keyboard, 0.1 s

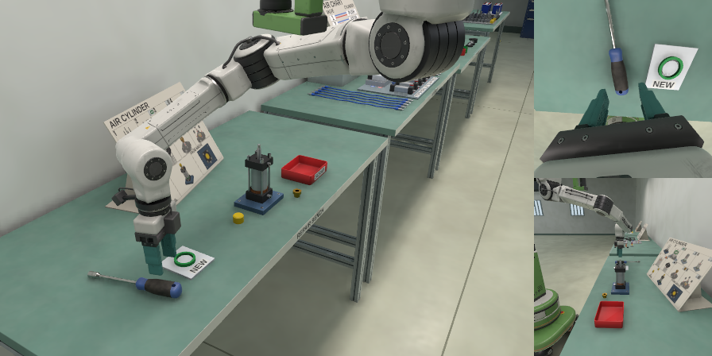R -217 598 800, 4 100 -1, 25 0 97, 54. Base. Camera 684, 0 45 89, 100 -1 0

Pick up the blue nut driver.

> a1 f7 s2
